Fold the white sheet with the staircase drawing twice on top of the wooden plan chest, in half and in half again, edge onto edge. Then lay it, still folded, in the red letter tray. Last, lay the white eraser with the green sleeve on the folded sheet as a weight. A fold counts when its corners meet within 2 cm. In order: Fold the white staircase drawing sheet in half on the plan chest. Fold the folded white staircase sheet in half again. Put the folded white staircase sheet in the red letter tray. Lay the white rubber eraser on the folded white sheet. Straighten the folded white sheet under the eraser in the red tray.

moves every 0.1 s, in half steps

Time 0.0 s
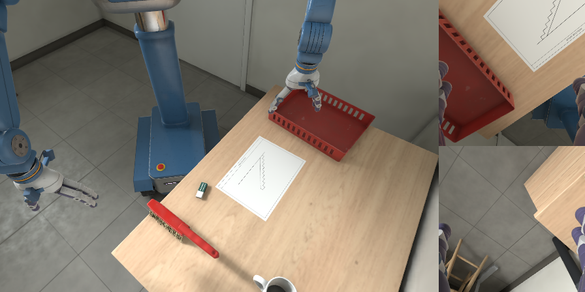C552 R398647319500600496599500513126t500425646i512574647m488574647e389538390 L560640398501600497401501488126t500575645i512426647m488426647e563523461

R498502518502500500500 L500494516
hold
L502492520504500498500
L502492516504500494500
L500492512506500490500
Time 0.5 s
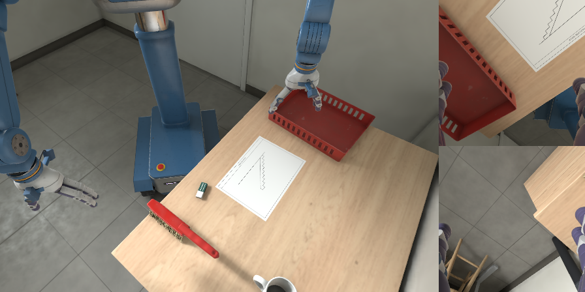C552 R398647320500600498599500513126t500425646i512574647m488574647e389537390 L560640398503600499401503488126t500575645i512426647m488426647e563522460

R496504516 L502492510506500484500
L502490506504500480500
L502488500502500478500
L502488492500502476500
L502488482494500474500
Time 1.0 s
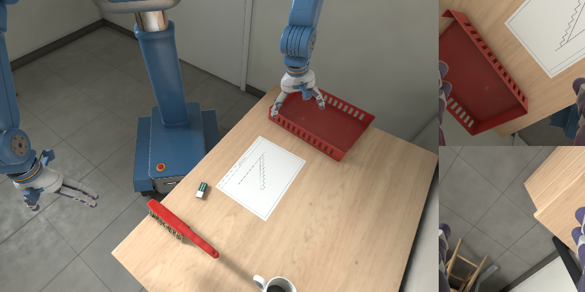C552 R398647320500600497599500513126t500425646i512574647m488574647e389537389 L561638395521598501403521489126t500575645i512426647m488426647e555515448

L500490472488498476500
L497490460480496478500
L493492448474496484500
L487494440470496492500
L479496434466494501500
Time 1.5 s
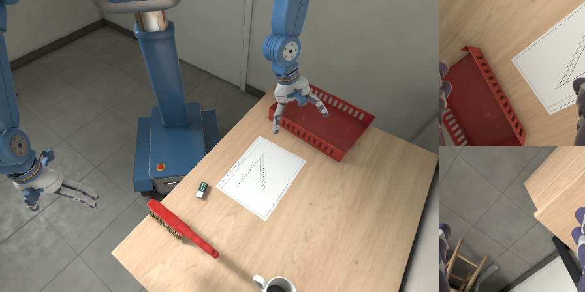C552 R398647320500600497599500513126t500425646i512574647m488574647e389537390 L559636379537591482408533479126t500575645i512426647m488426647e543511435

L469498432462494509500
L461500435464494517500
L455502443468492525500
L449506447472492530500
L445508459479492534500
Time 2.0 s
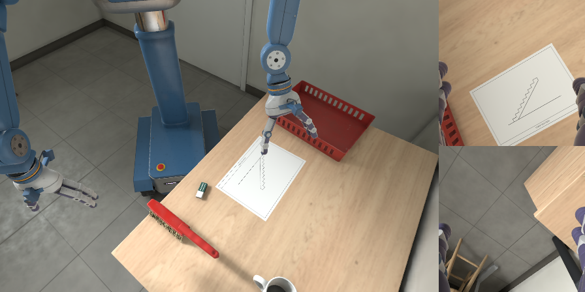C552 R398647320500600497599500513126t500425646i512574647m488574647e389537390 L547637360522588459406508466126t500575645i512426647m488426647e535512427

L444512471487492536500
L446516485495490536500
L452516493503488536500
L460514503509488534500
L468512511514486530500
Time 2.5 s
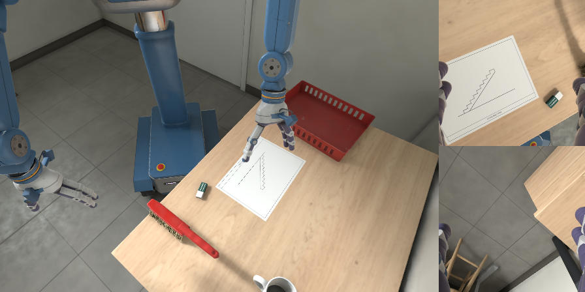C552 R398647320500600497599500513126t500425646i512574647m488574647e389537389 L533640356498592460412479456126t500575645i512426647m488426647e531514423

L476516524520484524500
L491518532524482516500
L503510532526480512500
L511508536526478508500
L519506536524478502500
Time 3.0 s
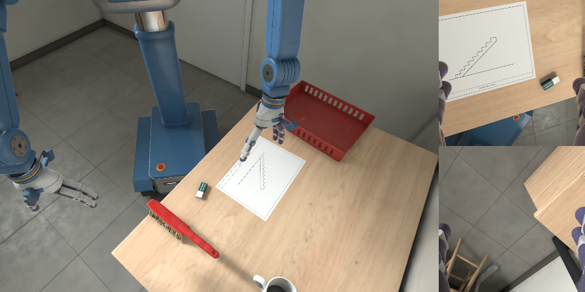C552 R398647320500600498599500513126t500425646i512574647m488574647e389537389 L531645362491597478423479439126t500575645i512426647m488426647e530517421

L523504536524478498500
L527502532522480494500
L526500530520480492500
L524500526516482492500
L522498522514486492500
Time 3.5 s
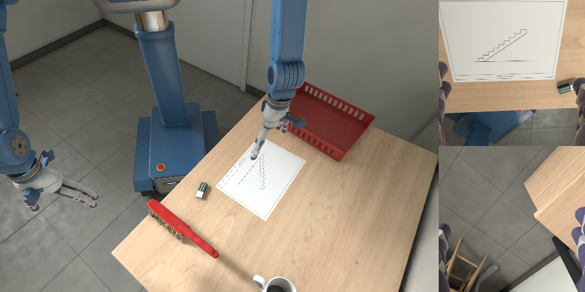C552 R398647320500600498599500513126t500425646i512574647m488574647e389537389 L537646370497600497436496423126t500575645i512426647m488426647e530518420

L518498520510490494500
L512496514506494496500
L508498512504496496500
hold
hold
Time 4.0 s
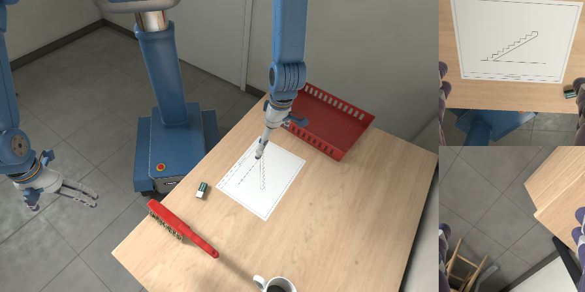C552 R398647320500600498599500513126t500425646i512574647m488574647e389537389 L539646372500600501439501421126t500575645i512426647m488426647e530519420

L502496506
hold
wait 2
L504496510
hold
hold
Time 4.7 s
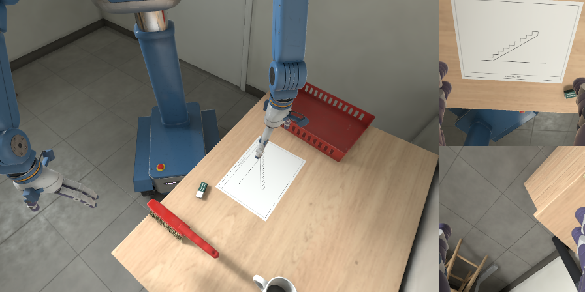C552 R398647320500600498599500513126t500425646i512574647m488574647e389537389 L539646372500600501439501421126t500575645i512426647m488426647e530519420

L502496508
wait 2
L502498506
R498502518e502558496 L502502506e484534478
L502508508e486540478
R498500514e500560496 L502514508e486546478
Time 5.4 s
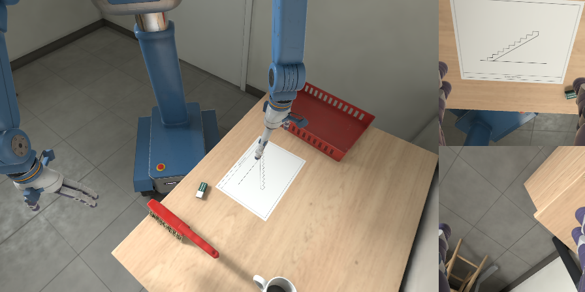C552 R398647320500600498599500513126t500425646i512574647m488574647e389538390 L539648372500600501439501421126t500575645i512426647m488426647e530520420

R498498512e500560496 L504518506e486550478
R498500512500500500500e500560496 L504522506e486554478
R498500512e500560496 L502526508e486558478
R498498510e500562496 L502530508e486562480
Re502564496 L502534506e486566478
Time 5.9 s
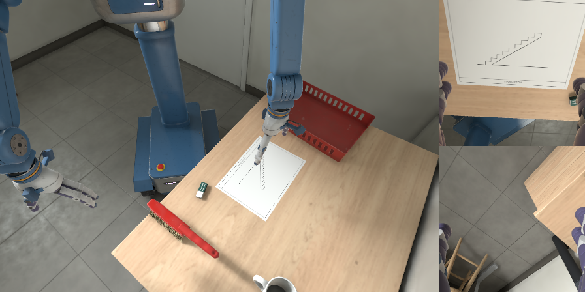C552 R398647320500600497599500513126t500425646i512574647m488574647e388539391 L539655372500600501439501421126t500575645i512426647m488426647e530527420

Re502566494 L502536506e484568478
Re502564494 L502538506e486568478
Re502566494 L502540508e486572478
Re502566494 L502542506e486572478
R500496504e502566492 L502542506e486572478
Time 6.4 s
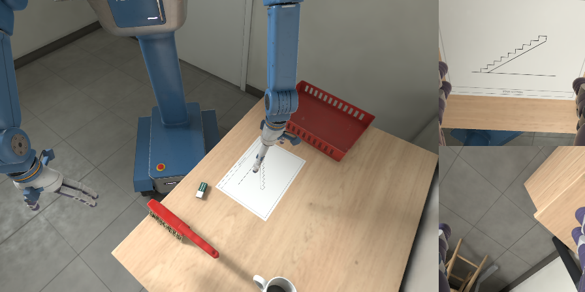C552 R398647320500600497599500513126t500425646i512574647m488574647e388542393 L539667372500600501439501421126t500575645i512426647m488426647e530539420

Re502568492 L502542506e486572478
Re502568492 L502538506e486570480
Re502568492 L502538506e486570482
Re502568490 L502536506e488566482
Re502568490 L502534506e488564482
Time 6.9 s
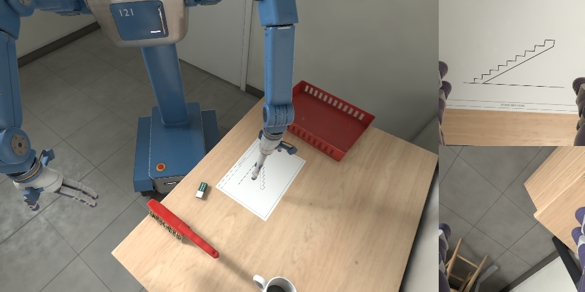C552 R398647320500600497599500513126t500425646i512574647m488574647e388546396 L539679372500600501439501421126t500575645i512426647m488426647e530550419

Re502568488 L502532506e488564484
Re502566488 L502526506e488558484
Re502564484 L502522506e488552482
Re502560482 L502520506e486548480
R500500506e502558482 L502516506e486544480
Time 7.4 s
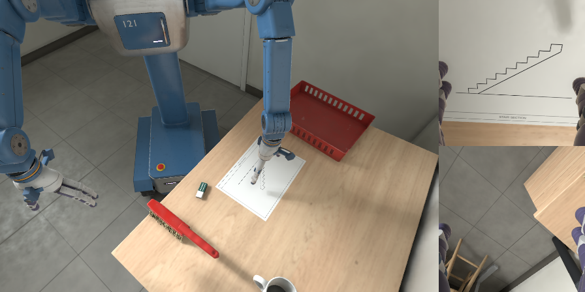C552 R398647320500600498599500513126t500425646i512574647m488574647e388550398 L539686372500600501439501421126t500575645i512426647m488426647e530558420

Re504556480 L500508506e486538480
L500502506
L502500506
hold
hold
hold
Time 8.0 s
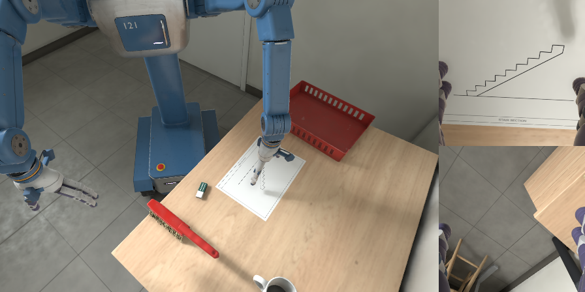C552 R398647320500600498599500513126t500425646i512574647m488574647e388551398 L539687372500600501439501421126t500575645i512426647m488426647e530560420

L500506504
L496520502498500500500
L494524500
L498514502
L500504504
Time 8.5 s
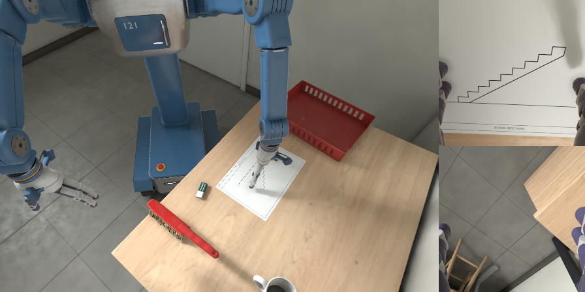C552 R398648320500600498599500513126t500425646i512574647m488574647e388551398 L538691371500600500439500421126t500575645i512426647m488426647e529563417

R498498506
L502500506
L502500506
L502500506
L502500506
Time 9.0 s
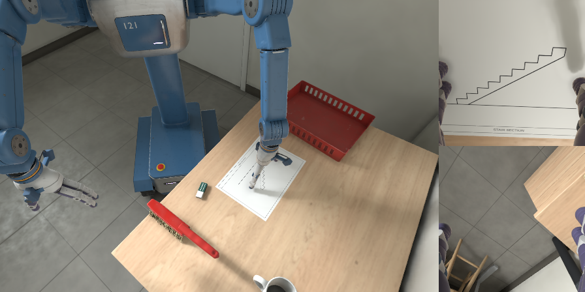C552 R398648320500600498599500513126t500425646i512574647m488574647e388551398 L538692371500600500439500421126t500575645i512426647m488426647e528563417

hold
hold
L500498506
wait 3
L502498506
L502500506
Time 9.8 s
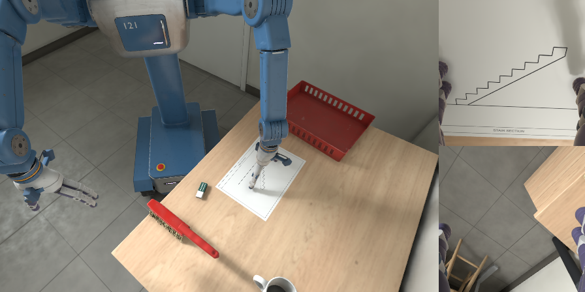C552 R398648320500600498599500513126t500425646i512574647m488574647e388551398 L538692371500600500439500421126t500575645i512426647m488426647e528564417

hold
L502500504
hold
hold
L502496506
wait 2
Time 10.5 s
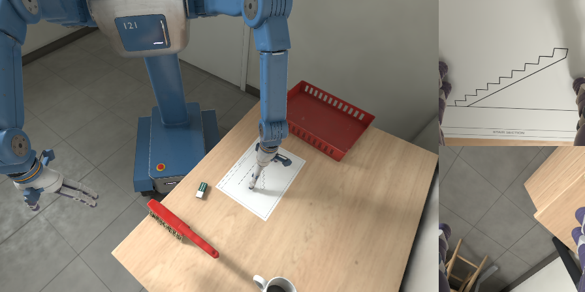C552 R398648320500600498599500513126t500425646i512574647m488574647e388551398 L538693371500600500439500421126t500575645i512426647m488426647e528564417

L502498506
L502500506
hold
hold
L502498506
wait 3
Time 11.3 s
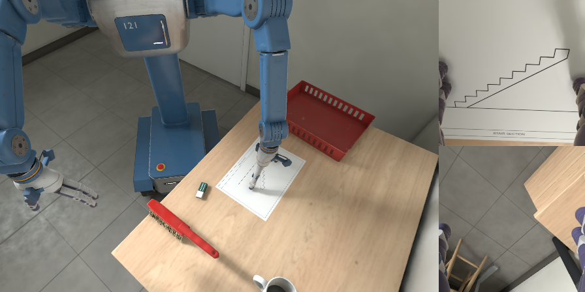C552 R398648320500600498599500513126t500425646i512574647m488574647e388551398 L538693371500600500439500421126t500575645i512426647m488426647e528565417

hold
L500498506
L500500506
hold
L502502506
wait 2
L502500506t500495500i500505500m500505500
L500500506
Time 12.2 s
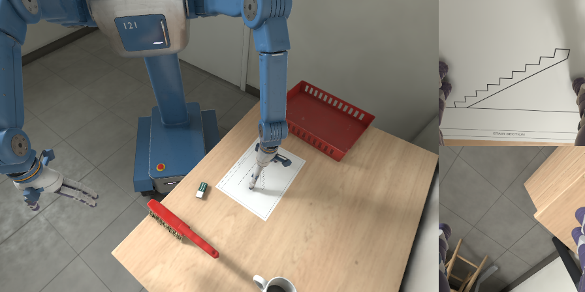C552 R398648320500600498599500513126t500425646i512574647m488574647e388551398 L538694371500600500439500421126t500574645i512428646m488427646e528565417

Lt500495500i500506500m500506500
Lt500495500i500506500m500506500
Lt500495500i500506500m500506500
Li500506500m500506500
Lt500496501i500506501m500507501
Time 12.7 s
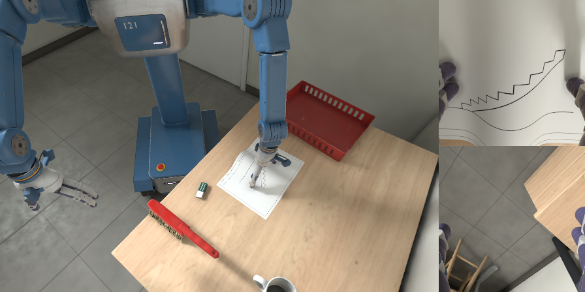C552 R398648320500600498599500513126t500425646i512574647m488574647e388551398 L538694371500600500439500421115t500568645i512435646m488435646e528565416

Lt500496501i500507501m500507501
Li500507501m500507501
Lt500496500
Lt500496500i500506500m500506500
Lt500496500
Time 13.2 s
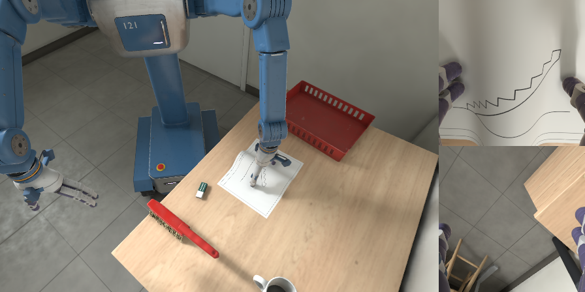C552 R398648320500600498599500513126t500425646i512574647m488574647e388551398 L538693371500600500439500421104t500563645i512441646m488442646e528565416

Lt500496500i500506500m500506500
Lt500496500i500506500m500506500
Lt500496500i500506500m500506500
Lt500496500i500507501m500507501
L502498506t500496500i500507501m500507501
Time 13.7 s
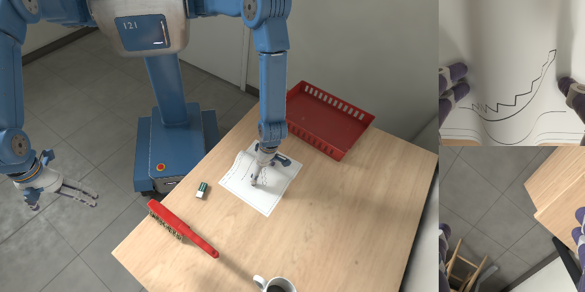C552 R398648320500600498599500513126t500425646i512574647m488574647e388551398 L538693371500600500439500421093t500558645i512448646m488448646e528565416

L502496506t500496500m500507501
L502494506t500495500i500506500
L502488506t500495500i500505500m500505500
L502484508t500495500i500505500m500505500
L502484508t500496500i500505500m500505500
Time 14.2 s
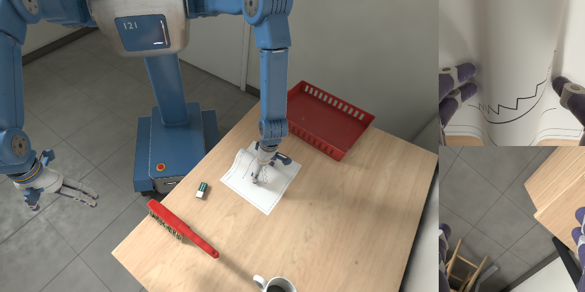C552 R398648320500600498599500513126t500425646i512574647m488574647e388551398 L538691371500600500439500421079t500551645i512455647m488456647e529563417

L502486508t500495500i500505500m500505500
L502484506t500495500i500505500m500505500
L504484508t500495500i500505500m500505500
L504486508t500496500i500505500m500505500
L504484508t500495500i500505500m500505500
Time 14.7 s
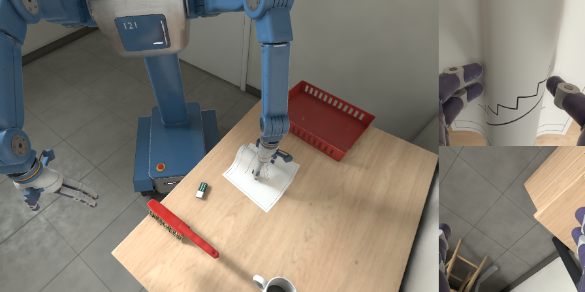C552 R398648320500600498599500513126t500425646i512574647m488574647e388551398 L538688372500600500439500421065t500545645i512462647m488462647e529560419

L504484508t500495500i500505500m500505500
L504484510t500495500i500505500m500505500
L504486510t500495500i500505500m500505500
L504484510t500495500i500505500m500505500
L506484510t500495500i500505500m500505500
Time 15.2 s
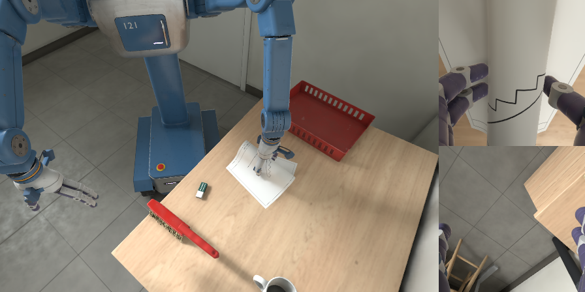C552 R398648320500600498599500513126t500425646i512574647m488574647e388551398 L539685373500600500439500421051t500538645i512469647m488469647e531558421

L506486510t500495500i500505500m500505500
L504486512t500495500i500505500m500506500
L504484512t500495500i500505500m500506500
L506484512t500495500i500505500m500506500
L506484512t500495500i500505500m500506500
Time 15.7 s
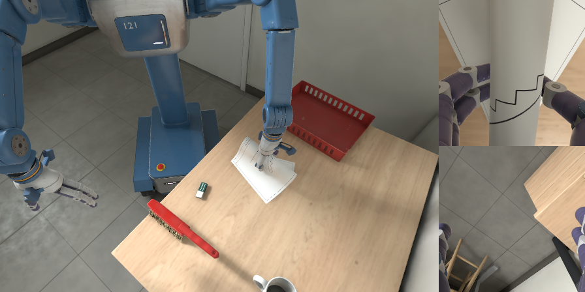C552 R398648320500600498599500513126t500425646i512574647m488574647e388551398 L540681374500600500439500421036t500530645i512476647m488477647e532555424

L506484512t500495500i500505500m500506500
L506484512t500495500i500505500m500506500
L508486514t500495500i500505500m500506500
L508486514t500495500i500505500m500506500
L506484514t500495500i500505500m500506500
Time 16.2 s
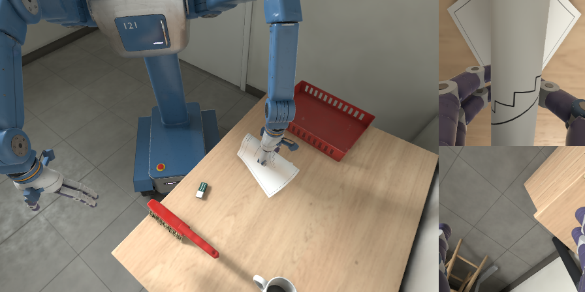C552 R398648320500600498599500513126t500425646i512574647m488574647e388551398 L541678375500600500439500421021t500523645i512483647m488486647e535553427

L506484514t500495500i500505500m500506500
L508484514t500495500i500506500m500506500
L508488512t500495500i500506499m500506499
L504494510t500495500i500506499m500506499
Lt500495500i500505500m500506500
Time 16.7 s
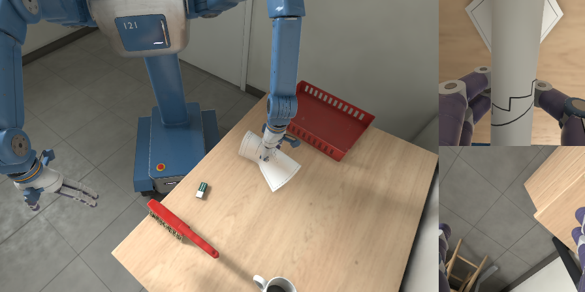C552 R398648320500600498599500513126t500425646i512574647m488574647e388551398 L542676377500600500439500421006t500516645i512491646m488494647e536551429

Lt500495500i500504500m500505500
Lt500495500i500504500m500505500
Lt500495500i500505500
Lt500495500i500505500
Lt500494499i500506499
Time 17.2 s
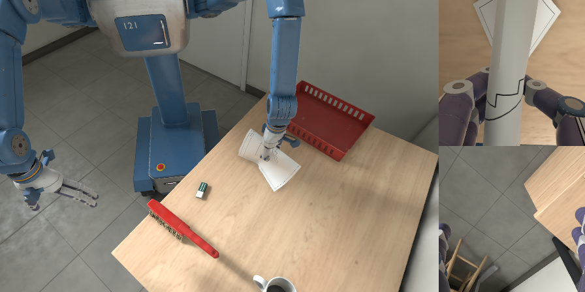C552 R398648320500600498599500513126t500425646i512574647m488574647e388551398 L542676377500600500439500421000t500512647i512495648m488497648e536551429

Lt500496498i500503498m500504498
Lt500494498i500504498m500506498
Lt500495498
Li500504499m500505498
hold
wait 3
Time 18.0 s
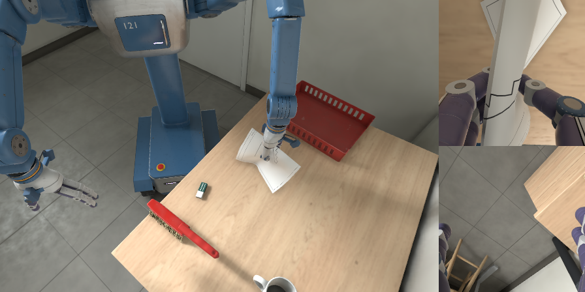C552 R398648320500600498599500513126t500425646i512574647m488574647e388551398 L542676377500600500439500421000t500511646i512497647m488498648e536551429

L504488508512500490500
L504478508524498480500t500497498i500499499m500500498
L502474506528498478500t500502499i500492500m500492499
L502476504530500478500t500505499i500489499m500488499
L502482504530500478500t500506500i500489500m500488500
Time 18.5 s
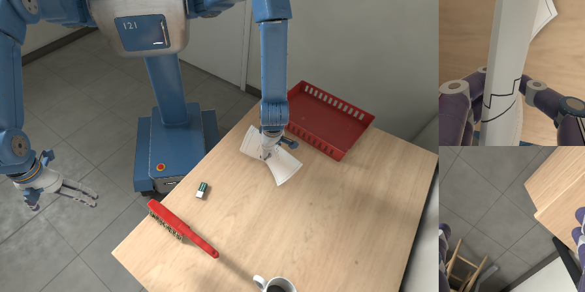C552 R398648320500600498599500513126t500425646i512574647m488574647e388551398 L543671377514597519441524423004t500512645i512491647m488492647e525551422

L502492504530500476500t500504500i500494500m500493500
L502500504530500476500
L500506502530500476500
L498508502528500478500
L498512500526500480500
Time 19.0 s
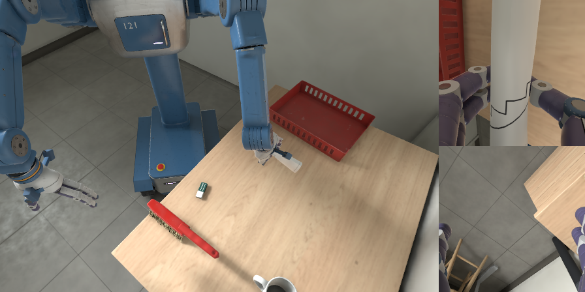C552 R398648320500600498599500513126t500425646i512574647m488574647e388551398 L543672378534583544449556434014t500516645i512485647m488485647e512562410

L492520496516500486500
L488530490
L486534486498500500500
L484536484496500504500
L484538484494500504500
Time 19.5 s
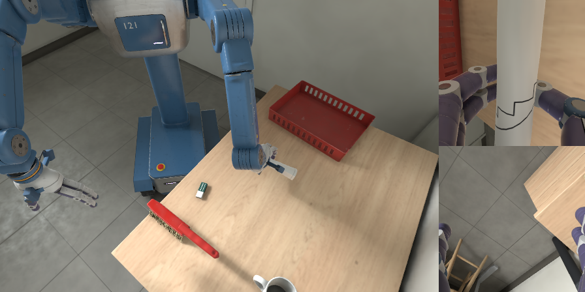C552 R398648320500600498599500513126t500425646i512574647m488574647e388551398 L540680374538578549452562438014t500516645i512485647m488485647e507575406

L486536484492500504500
L486534484492500504500
L486532486492500504500
L488528492488500508500
L492518496482500512500
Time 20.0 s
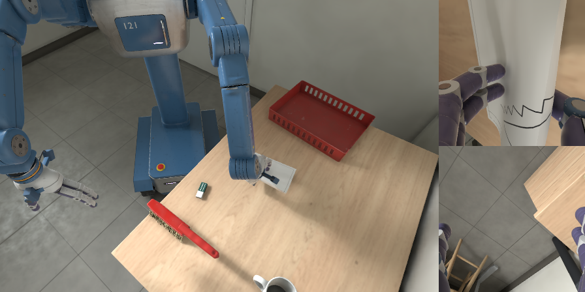C552 R398648320500600498599500513126t500425646i512574647m488574647e388551398 L536690368534583544450555434014t500516645i512485647m488485647e505583404

L496510500476500518500
L498506500470500522500
L502502504470500522500
L502502506470500522500
L502500506468500523500
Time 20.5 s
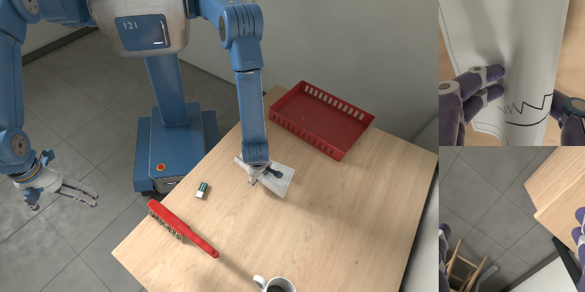C552 R398648320500600498599500513126t500425646i512574647m488574647e388551398 L535692367517596522442527424013t500515645i512485647m488485647e514572408

L504500508468500523500
L504500510470500522500
L504498510472500522500t500501501
L504498508482500514500
hold
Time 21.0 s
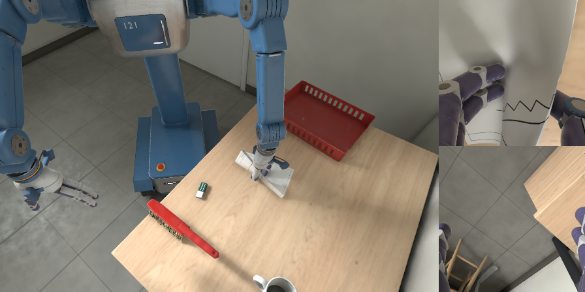C552 R398647320500600498599500513126t500425646i512574647m488574647e388551398 L535693367498600497439496421015t500517646i512485646m488485647e526564416

hold
hold
Lt500499499
hold
Lt500499499
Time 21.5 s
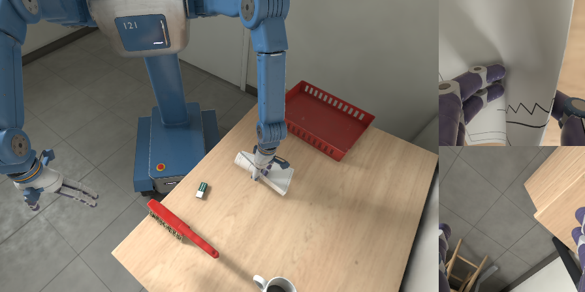C552 R398648320500600498599500513126t500425646i512574647m488574647e388551398 L535693367498600496439496421014t500517646i512485646m488485647e527564416

hold
hold
L498498498498500502500t500510500i500488501m500489500
L494496492494500504500t500522500i500473500m500474499
L492496492490500506500t500532500i500460498m500461498
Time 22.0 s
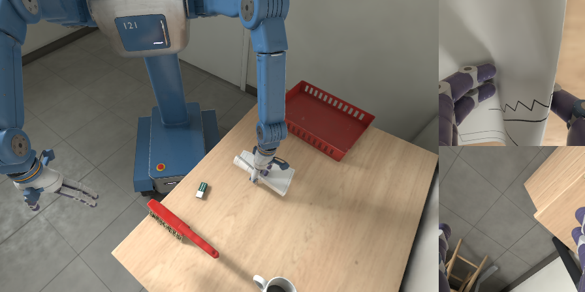C552 R398648320500600498599500513126t500425646i512574647m488574647e388551398 L534692365496600494439492421044t500531646i512470647m488469647e526565416

L494494496488500508500i500460496m500463497
L494494498488500510500i500468495m500477498
L496494500486500512500i500480496m500488499
L496494498484498512500i500493498m500496500
L498494498484498512500i500511503m500500501
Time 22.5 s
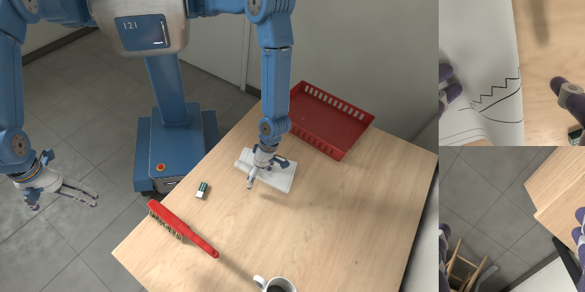C552 R398648320500600498599500513126t500425646i512574647m488574647e388551398 L532690363486597482441477423096t500550645i512434642m488438644e530563418

L496494500484500512500i500516504m500505501
L498494498484500512500i500515503m500509502
L498494500484500512500i500512502m500510502
L500494500486500510500i500509501m500509502
L502496502i500503501m500508502
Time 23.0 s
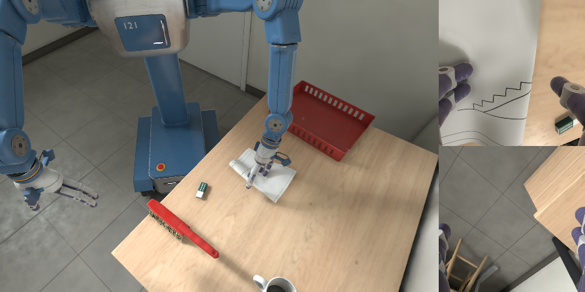C552 R398648320500600498599500513126t500425646i512574647m488574647e388552398 L531689362478593471443464426082t500550645i512453646m488449646e536563422

Li500499500m500506502
Lm500504501
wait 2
Lm500499500
Lm500498499
Lt500499500i500501500m500500499
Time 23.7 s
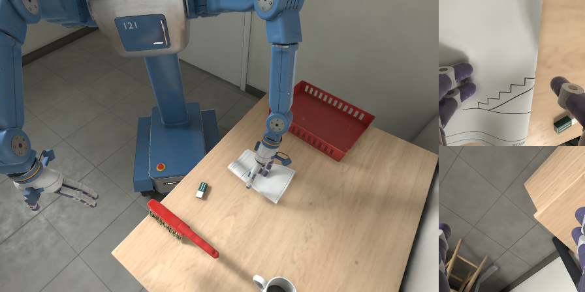C552 R398648320500600498599500513126t500425646i512574647m488574647e388551398 L531689362477593470443463427081t500550645i512452646m488453647e537563423

L504500508t500488500i500512500m500511499
L508502514m500512500
L510504516t500490500i500512500m500512500
L510504516t500489500i500512500m500512500
L508504514502498498500t500489500i500512500m500511500
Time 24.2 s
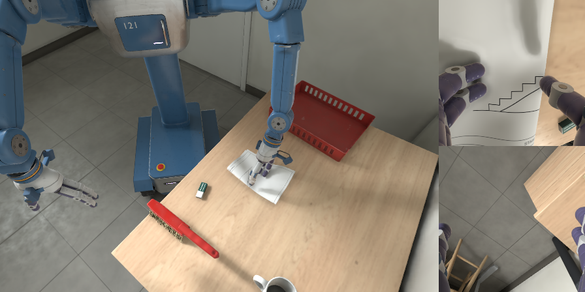C552 R398648320500600498599500513126t500425646i512574647m488574647e388551398 L533690364477593470443463427053t500537645i512466647m488467646e539563424

L508504512506498494500t500489500i500505500m500505500
L506506510514500490500t500495500i500505500m500505500
L504506508520500486500t500499500i500502500m500501500
L502506506524500482500t500499500i500503500m500502500
L500504502524500480500t500498500i500501500
